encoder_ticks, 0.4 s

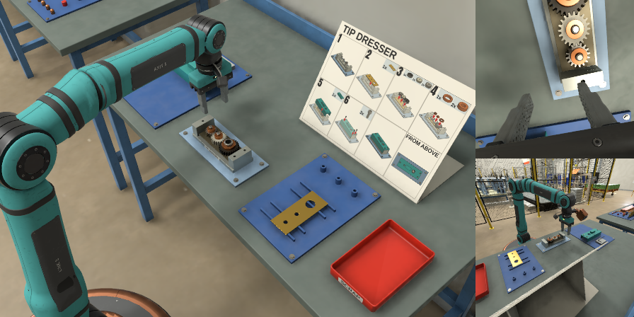R joints 5 3 97 0 79 -75, 689 -57 97, 0 0 -100, -94 35 0, 60. Camera -177 -740 1018, 56 40 -72, 52 -85 -7
2107,2086,3156,2050,2946,1196,60

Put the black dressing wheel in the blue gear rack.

2220,2022,3236,2050,2932,1083,68
